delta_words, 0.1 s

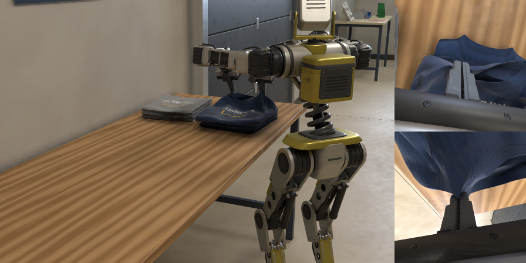R 310 518 2382, 14 88 44, -92 -5 40, 3. L 169 516 2448, 25 88 40, 89 -5 -45, 1. Base. Camera 1457, 0 29 96, 100 1 0

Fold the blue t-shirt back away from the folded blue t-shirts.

R left 5 up 14 near 13 tipaway 1 close 1 L left 6 up 13 near 12 tipright 1 open 1 B500500500
